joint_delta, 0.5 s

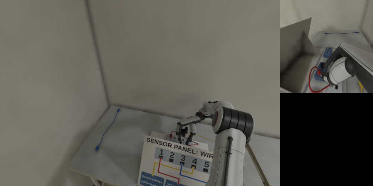R joints 13 54 73 -109 -119 128, 533 -5 95, -65 3 -76, 7 100 -2, 6, tips 22 47 176, 22 86 178, 9 62 108, -14 57 95, -30 55 85. Torso joints 532. Base. Camera 28 177 815, 79 19 -58, 24 -97 0

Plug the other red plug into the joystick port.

R502497503500506495502t500497500i500503500m499500498r500500499l500500500 B500500500
